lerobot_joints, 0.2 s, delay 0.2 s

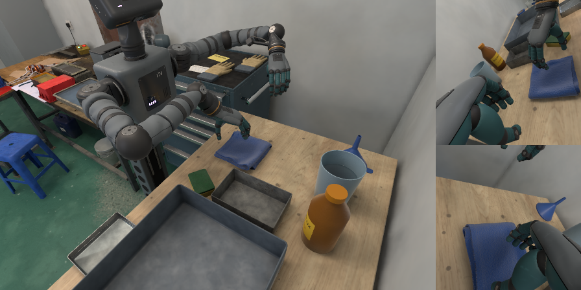R joints 90 20 -90 119 -120 69 -122, 368 82 87, 0 0 -100, 69 72 0, 72, tips 15 3 124, 21 90 125, 4 90 125, -13 91 121, -27 91 109. L joints 76 84 -61 94 126 -72 -50, 419 301 172, 10 -18 -98, -50 84 -21, 36, tips 15 -21 124, 21 -73 126, 4 -72 126, -13 -73 121, -28 -75 109. Torso joints 739. Camera 741 -482 628, -46 60 -65, 82 57 -6
{"right_j1.pos": 90.4, "right_j2.pos": 20.4, "right_j3.pos": -89.5, "right_j4.pos": 119.0, "right_j5.pos": -120.4, "right_j6.pos": 68.8, "right_j7.pos": -121.7, "right_grip.pos": 75, "right_thumb_x.pos": 14.7, "right_thumb_y.pos": 3.2, "right_thumb_z.pos": 124.3, "right_index_x.pos": 21.1, "right_index_y.pos": 90.5, "right_index_z.pos": 125.3, "right_middle_x.pos": 3.9, "right_middle_y.pos": 90.5, "right_middle_z.pos": 125.2, "right_ring_x.pos": -12.7, "right_ring_y.pos": 90.9, "right_ring_z.pos": 121.4, "right_little_x.pos": -27.3, "right_little_y.pos": 91.0, "right_little_z.pos": 108.6, "left_j1.pos": 76.3, "left_j2.pos": 83.5, "left_j3.pos": -61.4, "left_j4.pos": 93.9, "left_j5.pos": 126.3, "left_j6.pos": -72.2, "left_j7.pos": -50.4, "left_grip.pos": 38, "left_thumb_x.pos": 14.9, "left_thumb_y.pos": -21.1, "left_thumb_z.pos": 124.2, "left_index_x.pos": 21.0, "left_index_y.pos": -72.6, "left_index_z.pos": 125.6, "left_middle_x.pos": 4.1, "left_middle_y.pos": -72.4, "left_middle_z.pos": 125.6, "left_ring_x.pos": -12.5, "left_ring_y.pos": -72.8, "left_ring_z.pos": 121.3, "left_little_x.pos": -27.8, "left_little_y.pos": -74.9, "left_little_z.pos": 109.0, "t1.pos": 738.9}

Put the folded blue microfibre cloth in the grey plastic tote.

{"right_j1.pos": 86.4, "right_j2.pos": 21.5, "right_j3.pos": -93.1, "right_j4.pos": 119.6, "right_j5.pos": -127.0, "right_j6.pos": 67.5, "right_j7.pos": -118.9, "right_grip.pos": 75, "right_thumb_x.pos": 14.8, "right_thumb_y.pos": 3.3, "right_thumb_z.pos": 124.3, "right_index_x.pos": 21.1, "right_index_y.pos": 90.6, "right_index_z.pos": 125.2, "right_middle_x.pos": 4.0, "right_middle_y.pos": 90.6, "right_middle_z.pos": 125.2, "right_ring_x.pos": -12.6, "right_ring_y.pos": 91.1, "right_ring_z.pos": 121.4, "right_little_x.pos": -27.1, "right_little_y.pos": 92.2, "right_little_z.pos": 108.5, "left_j1.pos": 76.3, "left_j2.pos": 83.5, "left_j3.pos": -61.4, "left_j4.pos": 93.9, "left_j5.pos": 126.3, "left_j6.pos": -72.2, "left_j7.pos": -50.3, "left_grip.pos": 38, "left_thumb_x.pos": 14.9, "left_thumb_y.pos": -20.3, "left_thumb_z.pos": 124.3, "left_index_x.pos": 21.1, "left_index_y.pos": -72.5, "left_index_z.pos": 125.6, "left_middle_x.pos": 4.1, "left_middle_y.pos": -72.3, "left_middle_z.pos": 125.6, "left_ring_x.pos": -13.0, "left_ring_y.pos": -72.4, "left_ring_z.pos": 121.9, "left_little_x.pos": -27.7, "left_little_y.pos": -74.4, "left_little_z.pos": 108.9, "t1.pos": 739.0}
